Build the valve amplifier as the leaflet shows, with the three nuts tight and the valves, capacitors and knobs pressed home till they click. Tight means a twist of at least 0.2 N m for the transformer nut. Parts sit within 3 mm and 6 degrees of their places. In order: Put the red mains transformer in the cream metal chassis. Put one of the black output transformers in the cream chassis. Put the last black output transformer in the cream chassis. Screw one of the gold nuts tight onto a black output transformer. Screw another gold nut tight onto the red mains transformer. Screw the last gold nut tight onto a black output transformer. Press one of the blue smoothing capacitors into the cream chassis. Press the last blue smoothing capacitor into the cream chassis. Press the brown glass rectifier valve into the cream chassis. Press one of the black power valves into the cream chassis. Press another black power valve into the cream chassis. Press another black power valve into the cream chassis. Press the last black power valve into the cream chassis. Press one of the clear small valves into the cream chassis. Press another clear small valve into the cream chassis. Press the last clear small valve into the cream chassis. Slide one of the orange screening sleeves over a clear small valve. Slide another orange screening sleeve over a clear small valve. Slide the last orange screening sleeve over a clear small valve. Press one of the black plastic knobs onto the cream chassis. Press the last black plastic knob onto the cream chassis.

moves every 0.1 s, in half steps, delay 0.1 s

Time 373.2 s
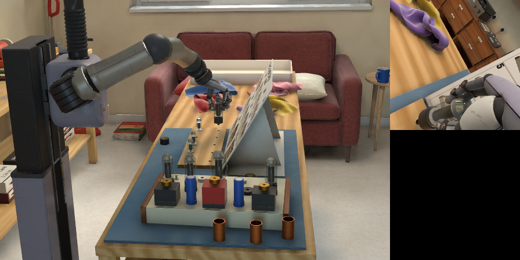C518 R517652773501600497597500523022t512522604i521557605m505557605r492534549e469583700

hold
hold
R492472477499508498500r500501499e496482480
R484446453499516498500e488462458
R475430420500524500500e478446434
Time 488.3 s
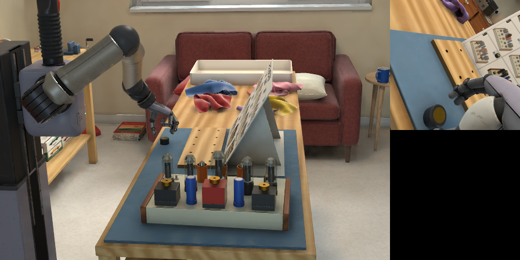C518 R470666751501600497597500524046t512510604i520568605m505569605r492534556e448575686

R499526498e520534496
R499518498e515526495
Re509516497
hold
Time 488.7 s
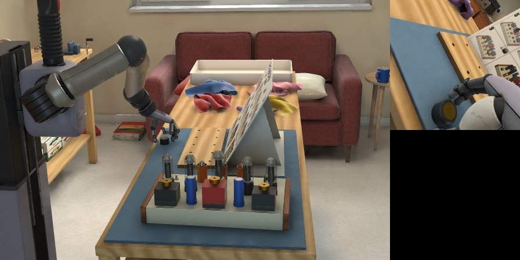C518 R470672750501600497597500524046t512510604i520568605m505569605r492534556e452582685

hold
hold
R497498503
hold
R497498505
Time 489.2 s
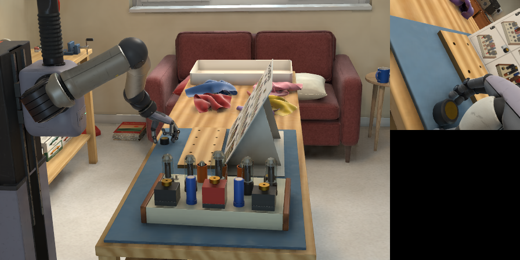C518 R470673751501600497597500524046t512510604i520568605m505569605r492534556e453583685

hold
hold
hold
Rt500505500i500496500m500496500
Rt500513500i500488500m500488500
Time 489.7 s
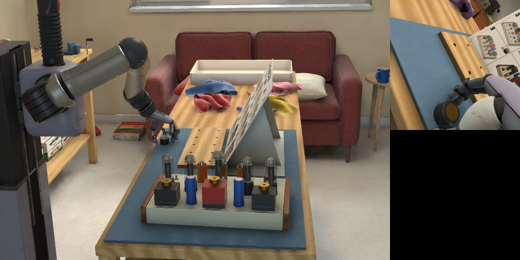C518 R470673751501600497597500524046t512510604i520568605m505569605r492534556e453583685

Rt500506500i500494500m500493500
Rt501507499m500498499r500500499
Rt500501500i500497500m500497500r500500499
Rt500503500i500495500m500496500
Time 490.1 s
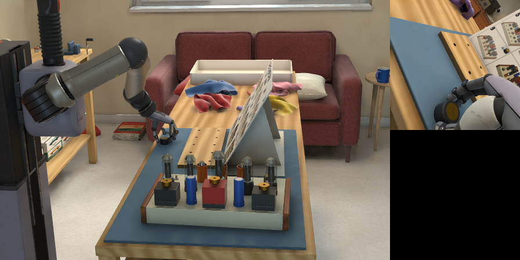C518 R470673751501600497597500524029t513519604i520561605m505561605r492534555e453583685

Rt500498500
R498490501t501507499i499499499m500499499
R498480501t501516496i499496498m500496498r500500498
R498462501t502523494i499493498m500493497
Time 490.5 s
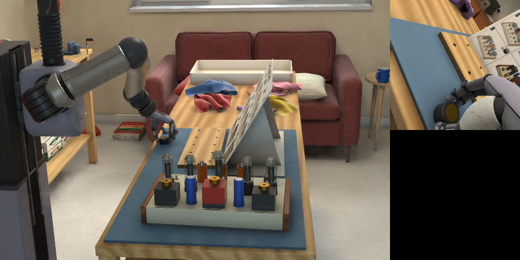C518 R470672751501600497597500524027t513519604i520558605m505559605r492534555e453583685

R498452501t502519494i499491498r500500497
R499460498t502519495i499489498m499490497
R497478499r500500498
Rt501515496i499490498m500491498r500500498
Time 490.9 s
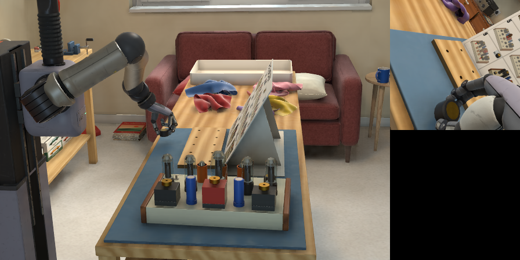C518 R470665751501600497597500524024t513522604i520559605m505558605r492534552e451579683

Rt501513496i499493498m500494498r500500498
R501498502r500500498
Rr500501498
R499494498
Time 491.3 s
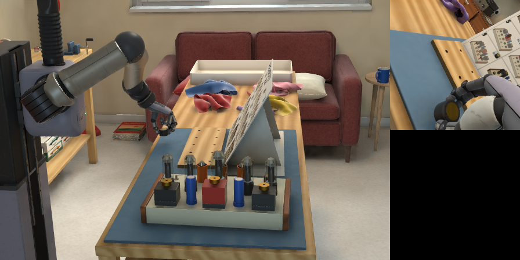C518 R470665751501600497597500524024t513521604i520558605m505558605r492534549e451578683

R500468481
R501440460e491466442
R506422430t500514497r500501499e484456408
R510422404e479456385
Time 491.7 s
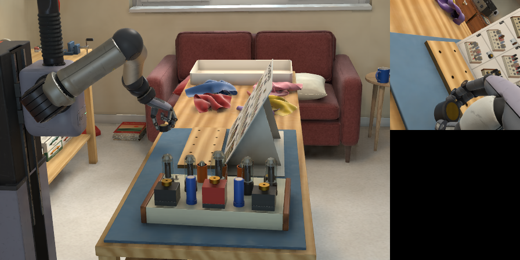C518 R470659747501600497597500524024t513521604i520558605m505558605r492535548e450576679

R512430384499500503500t501516496i499492499m500493498e469460369
R513444374t501518494i499491498m500492497r500501499e460470361
R513460367t502520494i499490498m500491497e455486359
R517474366i499490497
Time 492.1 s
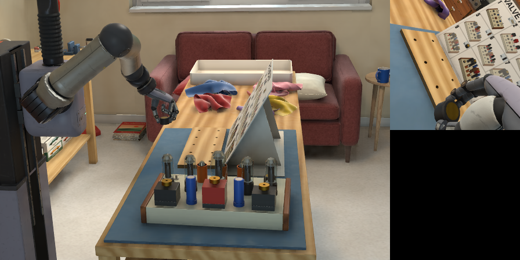C518 R472647727500600497597501524024t512522604i520558605m505558605r492536547e446569657

R517484366
R519494367501500502500
R518498370e429536376
R520500369e423546382
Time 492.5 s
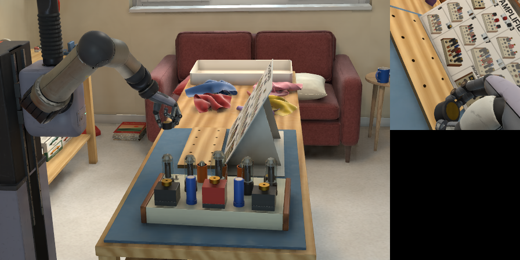C518 R475645704500600498597501524024t512522604i520558605m505558605r492536546e436569633

R519498367e415554391
R519496367499502503500e410560401
R517496366
R516498364
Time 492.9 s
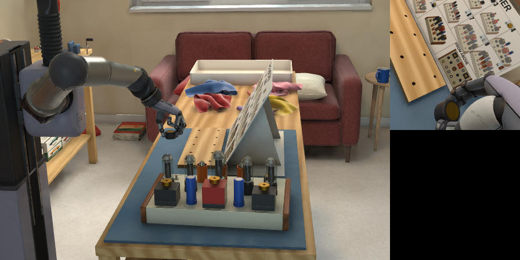C518 R479644680499600498597502523024t512522604i520558605m505558605r492536546e421578613

R518500363
R518504365
R520514375
R517526393499498503500
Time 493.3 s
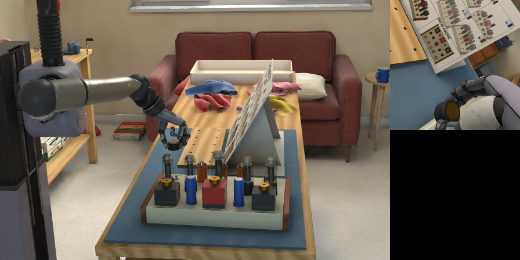C518 R482645656498600498597502523024t512522604i520558605m505558605r492536546e405591601

R511544431
R506552466498500501500
R502542493
Rt501513496i499494498m500494498
